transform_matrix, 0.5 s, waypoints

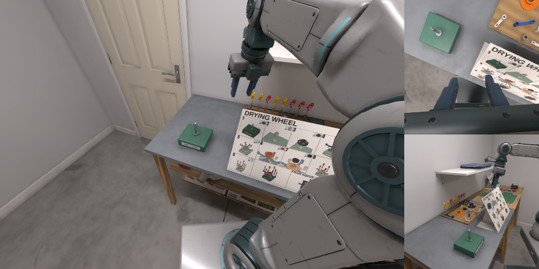R 447 -8 384, 22 1 -98, 8 -100 1, 44. Base. Camera 5 146 616, 72 -4 -69, -5 -100 0
matrix: 0.973 0.077 0.217 0.447 0.076 -0.997 0.011 -0.008 0.217 0.005 -0.976 0.384; gripper: 0.044
base: 0.000 0.000 0.000

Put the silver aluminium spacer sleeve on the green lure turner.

matrix: 0.973 0.076 0.218 0.447 0.075 -0.997 0.013 -0.010 0.218 0.004 -0.976 0.384
base: 0.042 -0.004 -0.169
